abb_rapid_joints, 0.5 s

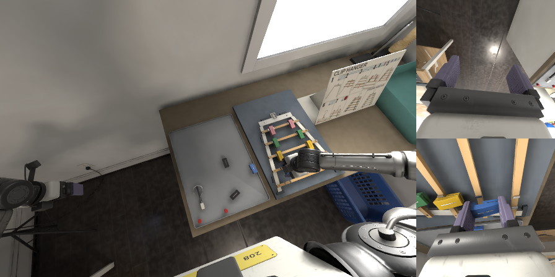R joints 23 82 -81 122 44 -50 -34, 223 -415 61, 0 1 -100, -100 -2 0, 47. L joints 3 68 -11 112 67 -91 24, 386 471 211, 0 0 -100, 0 -100 0, 94. Torso joints 517. Base. Head -18 69. Camera 213 -17 800, 35 -11 -93, -31 -95 0
T_ROB_R: MoveAbsJ [22.8,82.1,-80.8,122.2,43.8,-49.8,-34.1], vmax, fine, tool0;
T_ROB_R: g_MoveTo 47.3;
T_ROB_L: MoveAbsJ [2.7,68.0,-10.9,111.9,66.7,-91.1,24.3], vmax, fine, tool0;
T_ROB_L: g_MoveTo 94.0;
Set_torso [516.6];
Set_base [0.0,0.0,0.0];
Set_head [-18.0,68.7];

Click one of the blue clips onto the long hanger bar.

T_ROB_R: MoveAbsJ [22.4,81.3,-80.9,121.2,43.3,-49.3,-34.0], vmax, fine, tool0;
T_ROB_R: g_MoveTo 37.6;
Set_base [0.0,-0.1,0.0];
